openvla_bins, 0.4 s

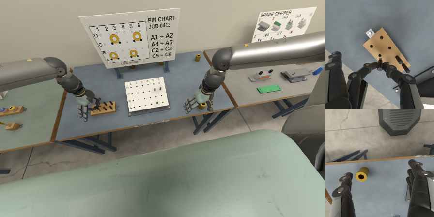R 209 -12 656, 0 49 87, -98 17 -10, 126, tips 0 -75 145, 23 74 147, 0 74 147, -23 74 147. L -420 -10 701, 0 48 88, 54 -73 41, 6, tips 0 14 145, 23 -90 139, 0 -10 147, -23 -93 137. Base. Camera 1513, 0 -49 -87

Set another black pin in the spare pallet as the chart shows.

128 128 128 128 128 128 255 128 128 128 128 128 128 128 128 128 128 128 128 180 116 89 132 127 129 0 128 127 128 128 131 130 128 130 128 128 131 130 128 128 128
